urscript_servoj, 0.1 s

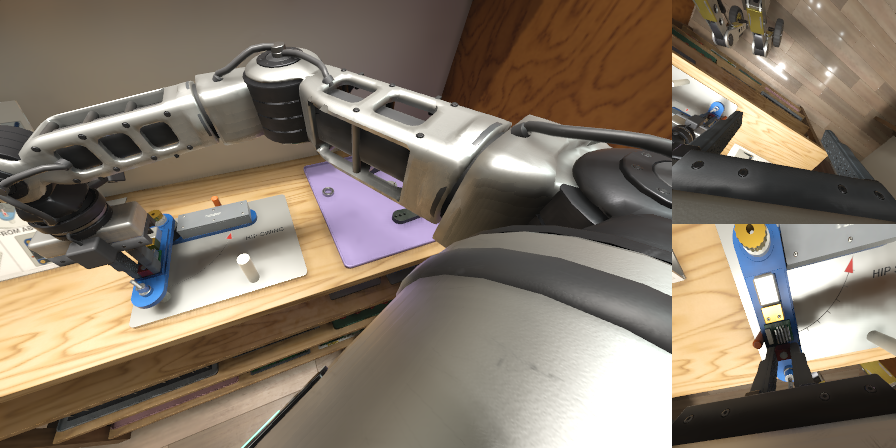R joints 91 0 -96 71 -88 84 93, 463 58 82, 0 0 -100, -38 -92 0, 19. L joints 3 126 27 112 135 -99 34, 300 310 354, 0 0 -100, 0 100 0, 110. Torso joints 365. Base. Head -42 50. Camera 97 -52 434, 48 -43 -77, -67 -74 0
servoj([1.5805, 0.0084, -1.6821, 1.2417, -1.5290, 1.4709, 1.6211]) # right
rq_move(211) # right
servoj([0.0472, 2.1998, 0.4794, 1.9587, 2.3604, -1.7326, 0.6009]) # left
rq_move(0) # left
set_torso([0.365])
set_base([0.000, 0.000, 0.0000])
set_head([-0.7343, 0.8731])

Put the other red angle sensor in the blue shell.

servoj([1.5792, 0.0086, -1.6823, 1.2379, -1.5296, 1.4708, 1.6171]) # right
rq_move(188) # right
servoj([0.0468, 2.1989, 0.4785, 1.9605, 2.3591, -1.7310, 0.6014]) # left
set_base([0.000, 0.000, -0.0001])
set_head([-0.7326, 0.8724])
